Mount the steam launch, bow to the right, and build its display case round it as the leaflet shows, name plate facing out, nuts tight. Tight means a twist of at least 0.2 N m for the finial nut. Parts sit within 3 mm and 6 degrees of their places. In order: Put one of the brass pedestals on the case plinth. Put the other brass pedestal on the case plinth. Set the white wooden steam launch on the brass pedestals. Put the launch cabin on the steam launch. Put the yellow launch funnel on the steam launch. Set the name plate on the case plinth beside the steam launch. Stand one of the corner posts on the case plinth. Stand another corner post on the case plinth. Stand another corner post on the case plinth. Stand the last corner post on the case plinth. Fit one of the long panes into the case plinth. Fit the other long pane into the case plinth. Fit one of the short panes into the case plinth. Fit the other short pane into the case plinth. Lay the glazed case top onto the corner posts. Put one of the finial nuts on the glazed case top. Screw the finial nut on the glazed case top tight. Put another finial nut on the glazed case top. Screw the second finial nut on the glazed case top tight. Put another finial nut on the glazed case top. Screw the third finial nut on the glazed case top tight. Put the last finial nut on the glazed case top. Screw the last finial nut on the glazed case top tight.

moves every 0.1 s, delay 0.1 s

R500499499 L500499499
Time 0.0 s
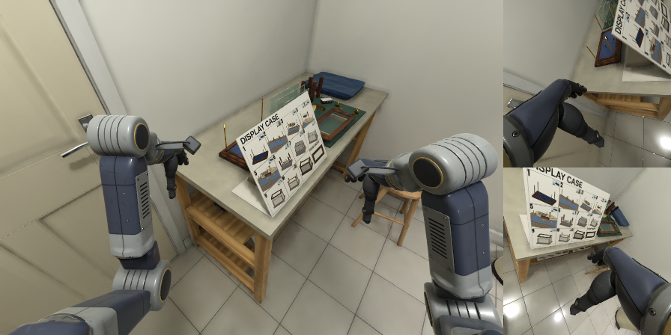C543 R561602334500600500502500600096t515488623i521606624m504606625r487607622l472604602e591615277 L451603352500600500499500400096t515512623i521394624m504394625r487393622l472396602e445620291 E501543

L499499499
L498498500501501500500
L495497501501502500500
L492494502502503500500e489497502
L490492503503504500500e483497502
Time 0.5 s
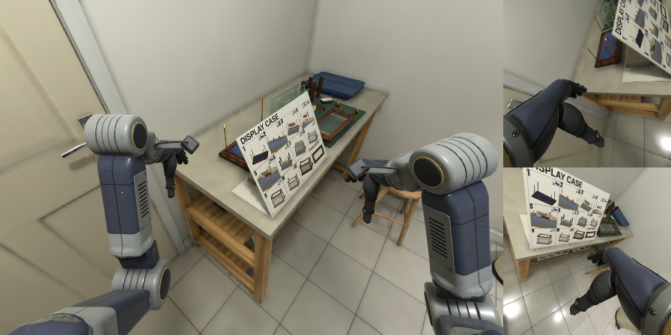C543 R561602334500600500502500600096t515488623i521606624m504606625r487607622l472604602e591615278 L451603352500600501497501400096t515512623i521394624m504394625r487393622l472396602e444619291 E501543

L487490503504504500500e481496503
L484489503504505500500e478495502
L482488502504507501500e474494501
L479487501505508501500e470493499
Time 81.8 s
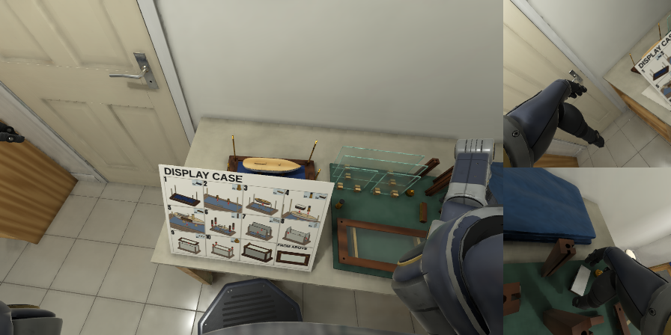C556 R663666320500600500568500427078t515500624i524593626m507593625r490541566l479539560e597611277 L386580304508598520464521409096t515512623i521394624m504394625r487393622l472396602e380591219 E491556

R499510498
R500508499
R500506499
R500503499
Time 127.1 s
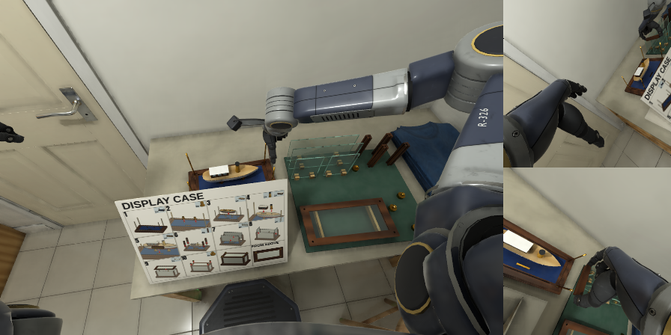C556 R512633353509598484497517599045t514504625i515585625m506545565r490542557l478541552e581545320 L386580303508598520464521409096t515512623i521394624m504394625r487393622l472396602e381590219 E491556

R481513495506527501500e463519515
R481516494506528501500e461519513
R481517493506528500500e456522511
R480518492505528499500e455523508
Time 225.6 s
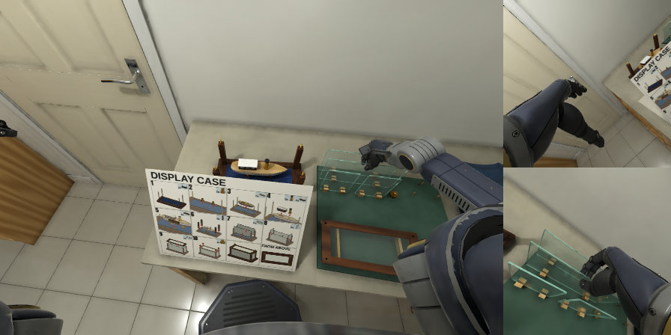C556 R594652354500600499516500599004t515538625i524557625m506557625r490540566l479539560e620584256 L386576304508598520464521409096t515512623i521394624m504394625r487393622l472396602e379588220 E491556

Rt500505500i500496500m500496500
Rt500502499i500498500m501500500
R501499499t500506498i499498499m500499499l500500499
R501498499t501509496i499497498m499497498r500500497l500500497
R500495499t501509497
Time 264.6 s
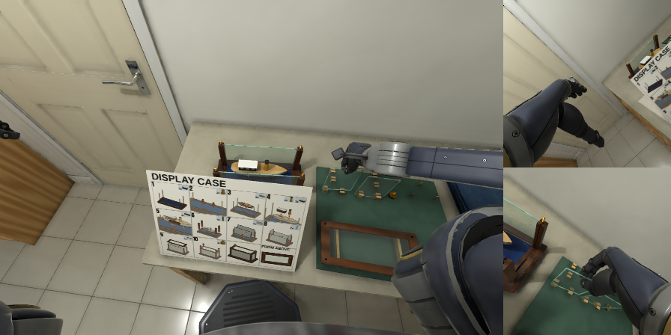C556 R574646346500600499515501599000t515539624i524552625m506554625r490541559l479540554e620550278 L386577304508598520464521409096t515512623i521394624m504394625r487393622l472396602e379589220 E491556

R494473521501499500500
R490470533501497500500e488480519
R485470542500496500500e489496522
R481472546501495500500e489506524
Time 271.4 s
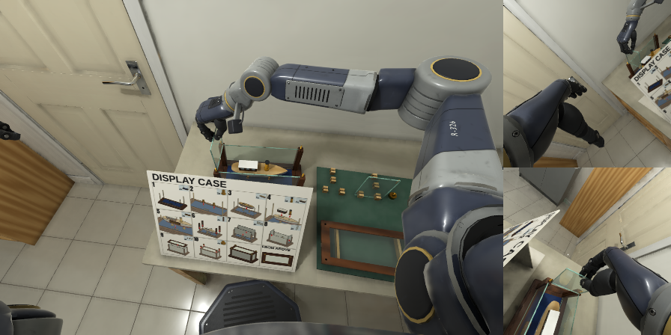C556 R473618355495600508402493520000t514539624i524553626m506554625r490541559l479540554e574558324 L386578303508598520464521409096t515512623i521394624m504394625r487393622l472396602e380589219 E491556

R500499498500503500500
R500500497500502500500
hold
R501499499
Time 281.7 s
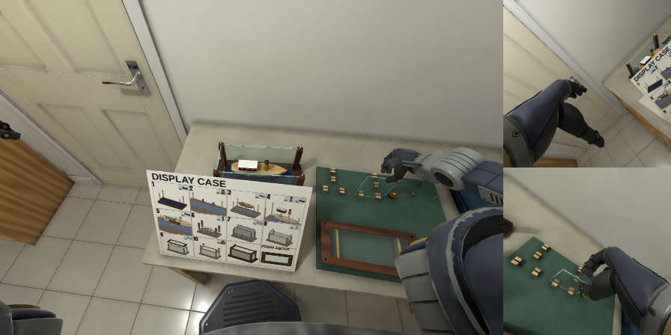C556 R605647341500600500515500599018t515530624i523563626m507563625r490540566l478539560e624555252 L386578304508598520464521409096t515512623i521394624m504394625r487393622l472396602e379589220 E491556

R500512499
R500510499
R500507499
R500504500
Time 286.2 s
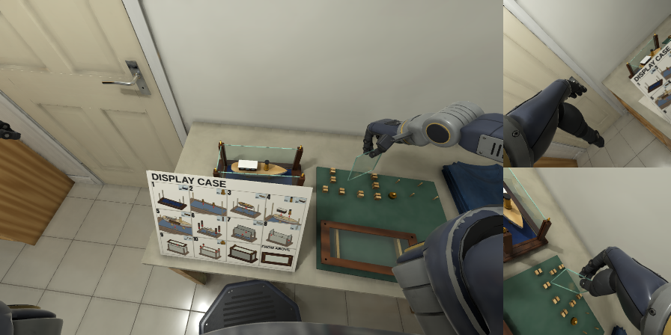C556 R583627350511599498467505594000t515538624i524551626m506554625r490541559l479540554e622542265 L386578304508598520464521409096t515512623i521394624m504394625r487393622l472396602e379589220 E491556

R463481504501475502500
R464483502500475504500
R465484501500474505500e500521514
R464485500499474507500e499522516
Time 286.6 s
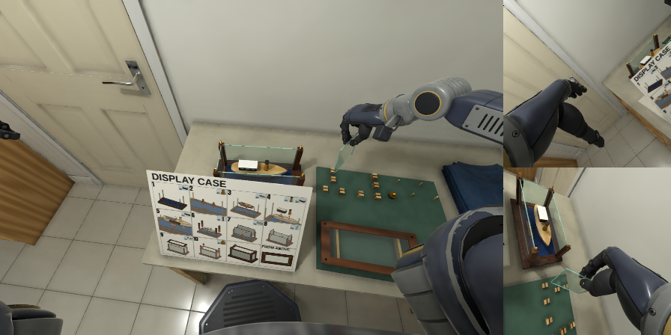C556 R568620353510599502437505578000t515538624i524551626m506554625r490541559l479540554e621546271 L386578304508598520464521409096t515512623i521394624m504394625r487393622l472396602e380589220 E491556

R464485499498474508500e496523521
R465485499498474507500e491520528
R466487500498475505500e489515530
R471492501498479503500e487512530
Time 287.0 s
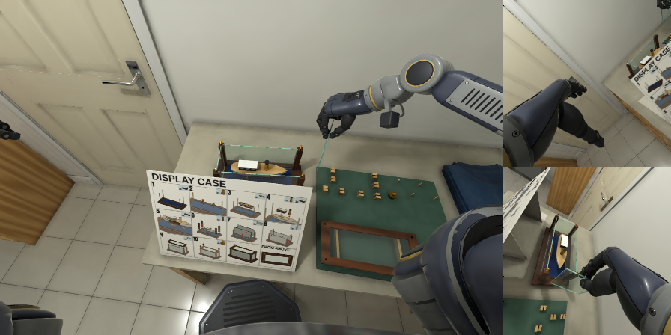C556 R549612353498600502409497542000t515538624i524551626m506554625r490541559l479540554e619555280 L386577304508598520464521409096t515512623i521394624m504394625r487393622l472396602e379589220 E491556

R479498501499484502500e488510524
R486503500499490502500e491509516
R494505500500495501500t500507498e496505507
R499505499
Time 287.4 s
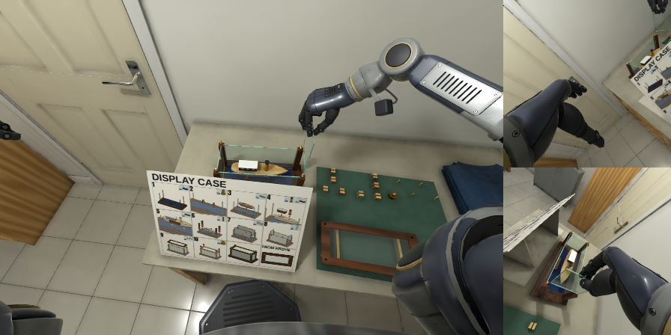C556 R539611353494600498402494518000t515538624i524551626m506554625r490541559l479540554e614560291 L386578304508598520464521409096t515512623i521394624m504394625r487393622l472396602e380589220 E491556

hold
R501500499
hold
hold
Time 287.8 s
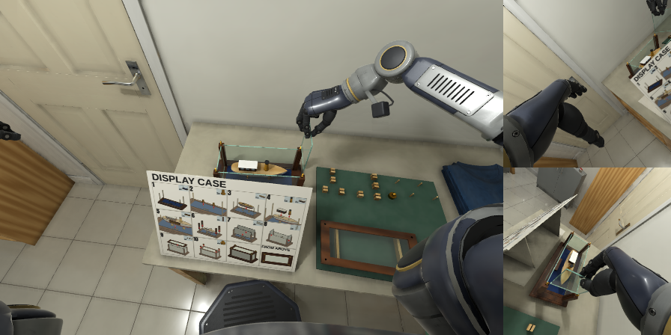C556 R538613353494600499402494517000t514538624i524551626m506554625r490541559l479540554e614560291 L386578304508598520464521409096t515512623i521394624m504394625r487393622l472396602e380590220 E491556

hold
R500500498501499500500
R500501498502497500500
R500501498503496500500
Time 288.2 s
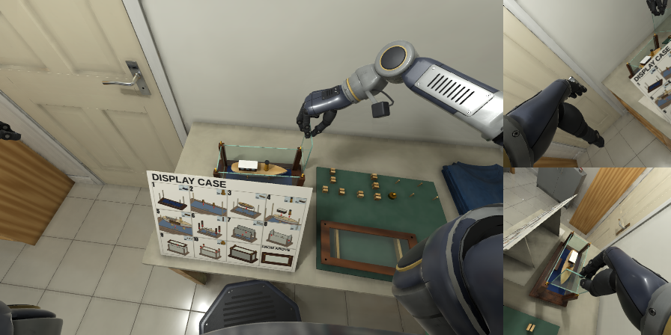C556 R538613353494600499401494516000t514538624i524551626m506554625r490541559l479540554e614561291 L386578304508598520464521409096t515512623i521394624m504394625r487393622l472396602e380590220 E491556

R500501498503495500500
R501502497503495500500
R501503498503495500500
R500504498503496500500
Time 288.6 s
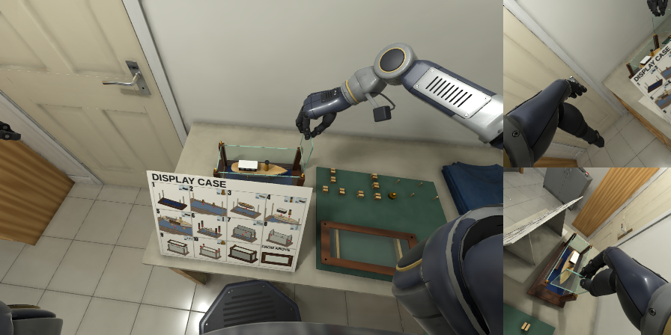C556 R538614353494600502401494510000t514538624i524551626m506554625r490541559l479540554e614562291 L386578304508598520464521409096t515512623i521394624m504394625r487393622l472396602e380590220 E491556

R500506498502498500500
R500508498501499500500
R501507498501499500500
R501506497
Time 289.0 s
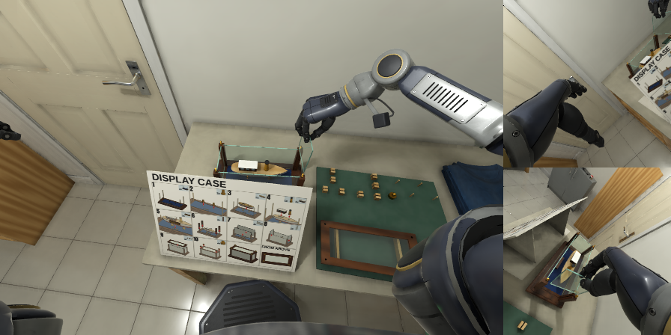C556 R538616353494600506400493505000t514538624i524551626m506554625r490541559l479540554e614565291 L386578304508598520464521409096t515512623i521394624m504394625r487393622l472396602e380590220 E491556

R500504496501500500500
R500502497502500500500
hold
hold
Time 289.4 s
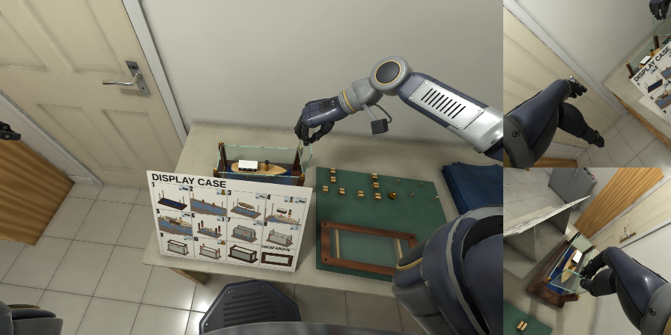C556 R538619352494600508400493504000t514538624i524551626m506554625r490541559l479540554e614566290 L386578304508598520464521409096t515512623i521394624m504394625r487393622l472396602e380590220 E491556

R501499497500501501500e502499497
R502499495e503500495
R501499496501502501500e503499495
R499499497501503501500
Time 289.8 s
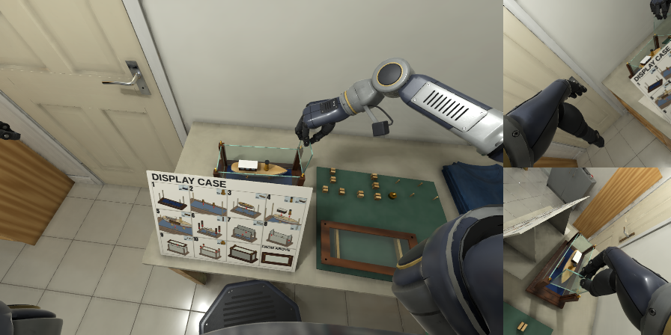C556 R539619351493599508400493505000t514538624i524551626m506554625r490541559l479540554e615566288 L386578304508598520464521409096t515512623i521394624m504394625r487393622l472396602e380589220 E491556

R499500498500503500500
R499500499500503500500
R498499499500504500500
R498499499500504500500
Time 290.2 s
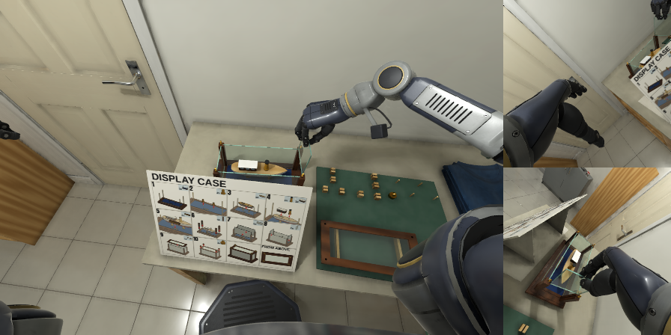C556 R538619351493599509401492509000t514538624i524551626m506554625r490541559l479540554e616565287 L386578304508598520464521409096t515512623i521394624m504394625r487393622l472396602e380589220 E491556

R500499498500501500500
R502500498500497500500
R503500498500496500500
R502499498500496500500
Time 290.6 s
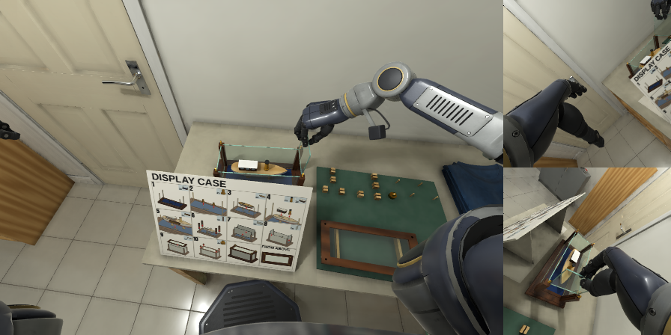C556 R538618351493599509401492510000t514538624i524551626m506554625r490541559l479540554e616565287 L386578304508598520464521409096t515512623i521394624m504394625r487393622l472396602e380589220 E491556

R502499499500496500500
R502499499500496500500
R501499498500499500500
R499499498500503500500
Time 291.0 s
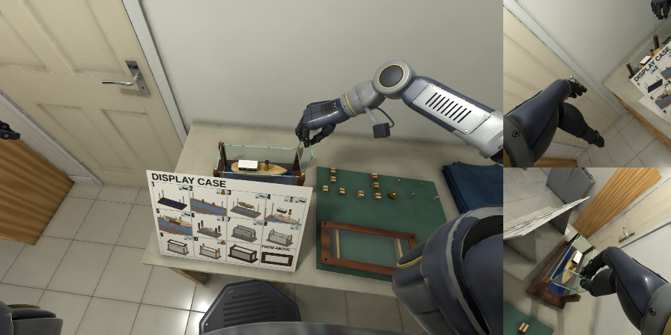C556 R539618350493599508400492504000t514538624i524551626m506554625r490541559l479540554e616566288 L386578304508598520464521409096t515512623i521394624m504394625r487393622l472396602e380589220 E491556

R499500498500503500500t502508498
R500500498500502500500
R500499498
hold
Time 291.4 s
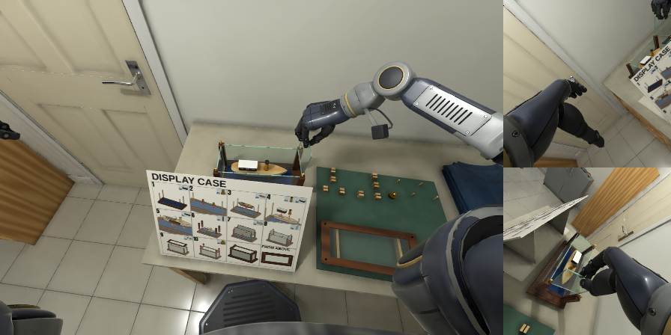C556 R538619350493599508401492508000t515538625i524551626m506554625r490541559l479540554e616566287 L386578304508598520464521409096t515512623i521394624m504394625r487393622l472396602e380589220 E491556

hold
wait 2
R501500498501501500500
R501501498501502501500
R501501499500502501500
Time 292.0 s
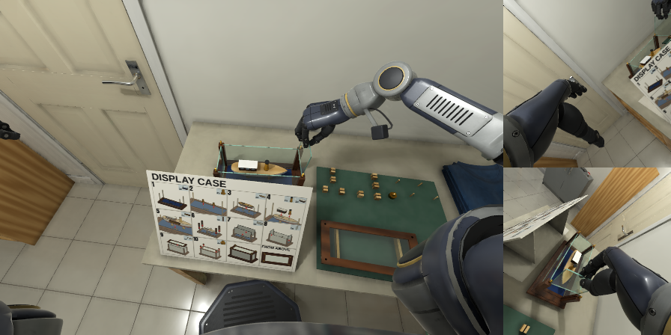C556 R538618350493599509401492509000t515538625i524552626m506554625r490541559l479540554e616566286 L386578304508598520464521409096t515512623i521394624m504394625r487393622l472396602e380589220 E491556

R502501499500502500500e501496499
R502501499500503500500
hold
R500500498500501501500
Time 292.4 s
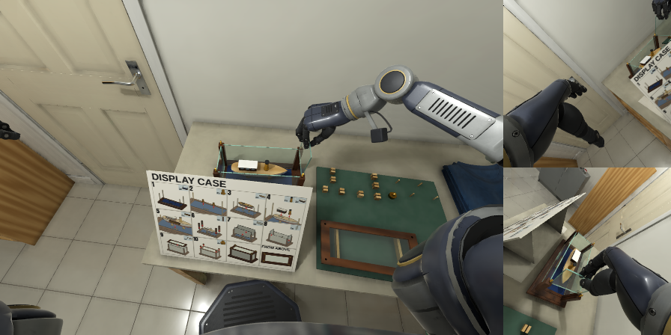C556 R539619350493599509401492512000t515538625i524552626m506554625r490541559l479540554e617565285 L386578304508598520464521409096t515512623i521394624m504394625r487393622l472396602e380589220 E491556

R501500499499500501500
R501500501498500500500
R501500501499501500500
R501500500499503500500
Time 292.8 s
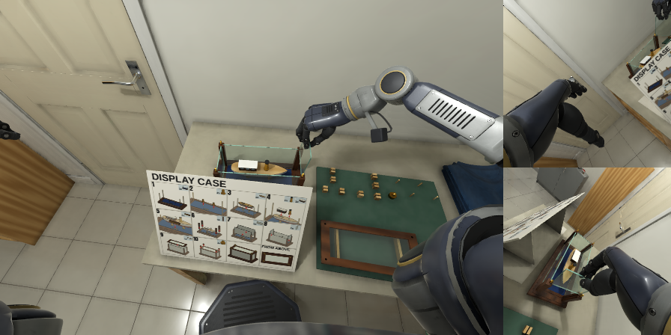C556 R539620350492599507401491513000t515538625i524552626m506554625r490541559l479540554e617566286 L386578304508598520464521409096t515512623i521394624m504394625r487393622l472396602e380589220 E491556

R501500499499503500500
R502499499500503500500
R502499499500504500500
R502500499500503500500
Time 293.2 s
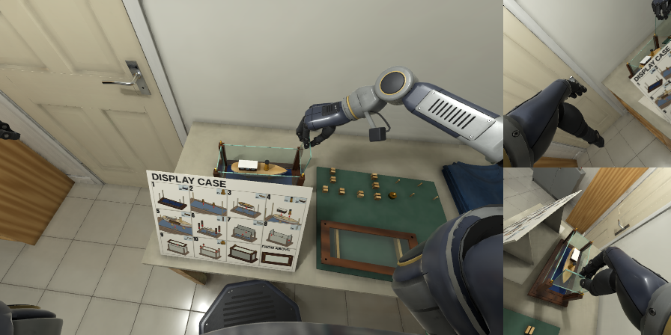C556 R539620350492599507402491518000t515538625i524552626m506554625r490541559l479540554e617565285 L386578304508598520464521409096t515512623i521394624m504394625r487393622l472396602e380589220 E491556

hold
R499500499499498500500
R499499500499497500500
R499499500500496500500
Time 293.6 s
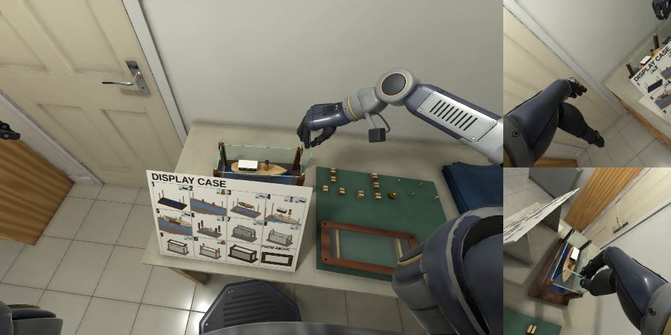C556 R539620350492600506402491519000t515538625i524552626m506554625r490541559l479540554e617565285 L386578304508598520464521409096t515512623i521394624m504394625r487393622l472396602e379589220 E491556

R499499499500496500500
R499499499500497500500
R500500499500500500500
R501500499499502500500
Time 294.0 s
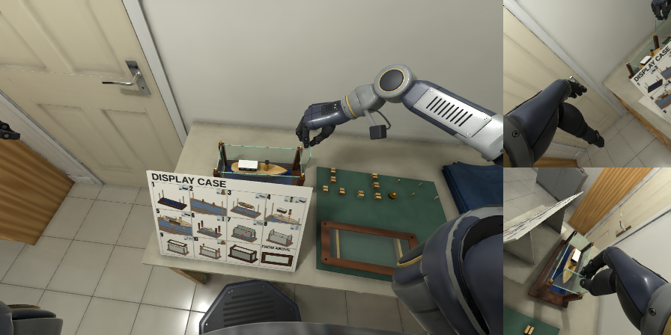C556 R539620350492600505401491514000t515538625i524552626m506554625r490541559l479540554e616566286 L386578304508598520464521409096t515512623i521394624m504394625r487393622l472396602e380589220 E491556

R502500498499503500500
R502500499499503500500
R502500504497501500500
R501500509495500501500e493497514
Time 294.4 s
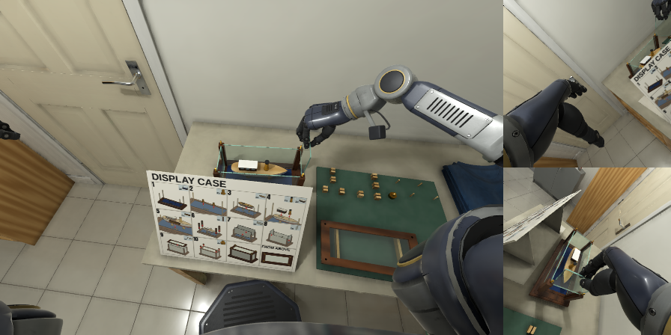C556 R539620350492600504402492518000t515539625i524552626m506554625r490541559l479540554e616566286 L386578304508598520464521409096t515512623i521394624m504394625r487393622l472396602e380589220 E491556

R500500507496499501500e495498510
hold
hold
hold
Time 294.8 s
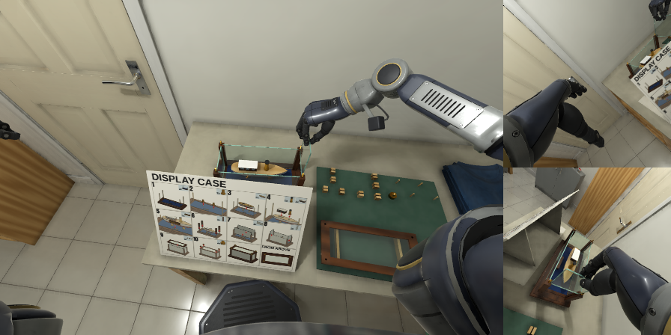C556 R539620353491600499402492517000t515539625i524552626m506554625r490541559l479540554e615565289 L386578304508598520464521409096t515512623i521394624m504394625r487393622l472396602e380589220 E491556

hold
hold
R500502500t501511496i498494498m500496498r499501499l500501499
R500505500t501513495i498493497m500495497r499501498l500501498
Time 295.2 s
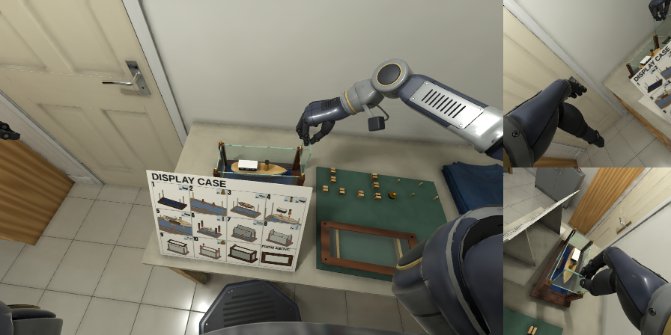C556 R539620353491600499402492517000t515539625i524552626m506554625r490541559l479540554e615565290 L386578304508598520464521409096t515512623i521394624m504394625r487393622l472396602e380589220 E491556

R500510499
R500517499499500499500r500501498
R500525500m499495498l500500499
R501531500e496515502
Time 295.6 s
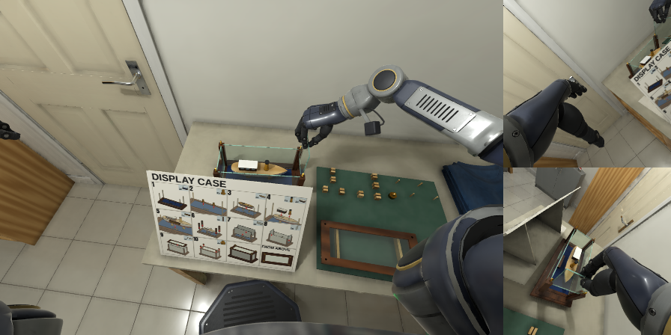C556 R539625353492600498402492517000t514539624i524551626m507554625r490542557l478541552e614568290 L386578304508598520464521409096t515512623i521394624m504394625r487393622l472396602e380589220 E491556

R501535499e496516501
R500535499e495518501
R500531499
R501525499
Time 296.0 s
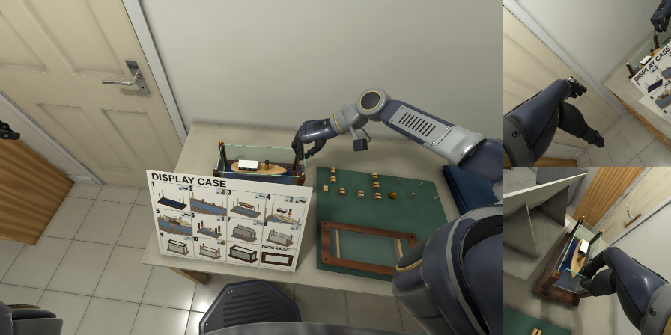C556 R539638353492600498402493517000t514539624i524551626m506554625r490543556l478541551e612576291 L386578304508598520464521409096t515512623i521394624m504394625r487393622l472396602e380589220 E491556

R501517499
R500510499
R500505499
R501502499
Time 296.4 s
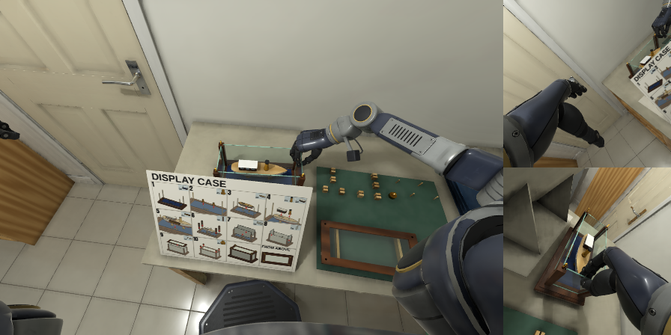C556 R539649353492600498402493517000t514539624i524551626m506554625r490543556l478541551e610581291 L386578304508598520464521409096t515512623i521394624m504394625r487393622l472396602e379589220 E491556

R501501499
hold
hold
Rt501506498i499496499m500497499
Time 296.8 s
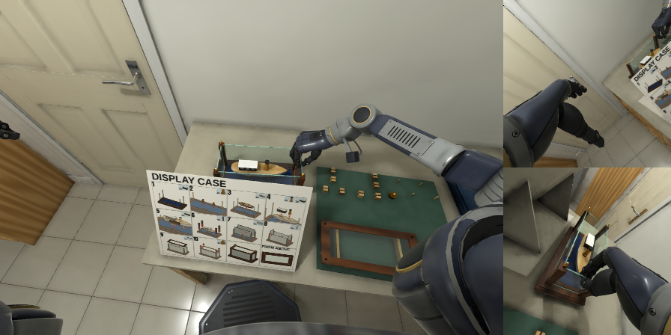C556 R539649353492600498402493517000t514539624i524552626m506554625r490543556l478541551e610582291 L386578304508598520464521409096t515512623i521394624m504394625r487393622l472396602e380589220 E491556

Rt500499500i500499500m500499500
Rt500499500i500501500m500502500
Rt500498500i500503500m500503500
Rt500497500i500505500m500504500
Rt500495500i500509500m500505500r500499502l500500501
Rt501497500i500507499r500498504l500499504
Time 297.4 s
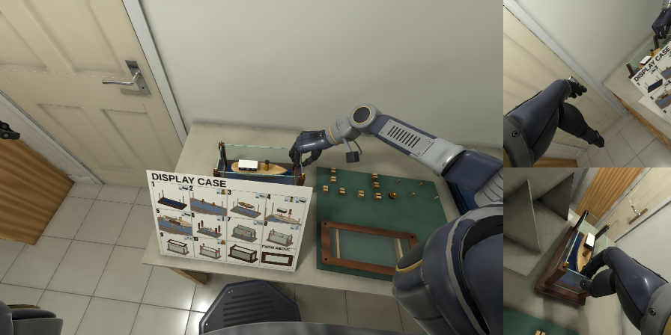C556 R539650353492600498402493517004t514536624i524555626m506557625r490543556l478541551e610582291 L386578304508598520464521409096t515512623i521394624m504394625r487393622l472396602e380589220 E491556

Rt501498500i500504499r500499504l500499503
Ri500501500l501498504
Rr500500502l501499503
R500498499r500500502l501499503
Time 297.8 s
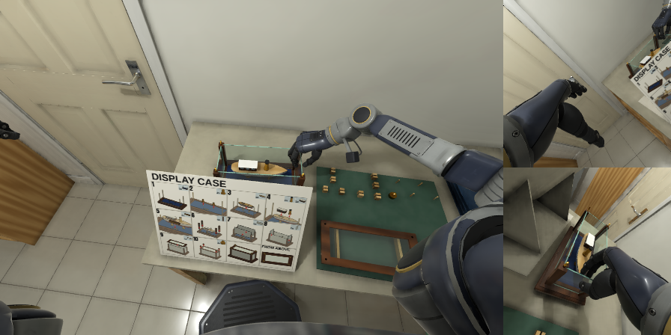C556 R539650353492600498402493517013t515533624i524561625m506561625r490542561l478540555e610582291 L386578304508598520464521409096t515512623i521394624m504394625r487393622l472396602e380589220 E491556

R500495499r500500502
R500491499r500500502l500500502
R501486499r500500502e503489501
R501485499
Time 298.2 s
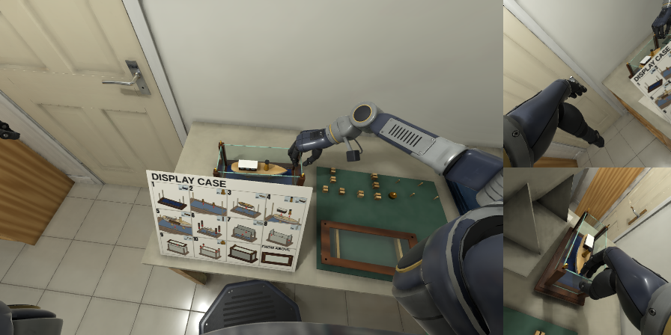C556 R539648353492600498402493517013t515533624i524561626m506561625r490541563l479539558e610581290 L386578304508598520464521409096t515512623i521394624m504394625r487393622l472396602e379589220 E491556

R500487499r500499501
R500491499r500499501
hold
hold
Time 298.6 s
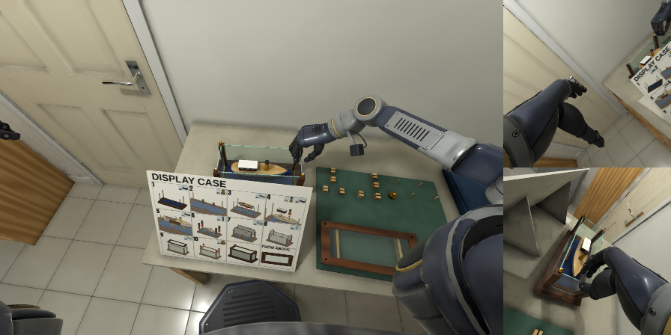C556 R539642353492600498402493517013t515533624i524561626m506561625r490541565l478539559e611577291 L386578304508598520464521409096t515512623i521394624m504394625r487393622l472396602e380589220 E491556

Rr500500501
hold
R500497499 L501497499
R500490499e500490501 L501490499e500491501
R501483499e499481501 L500483499e500483500
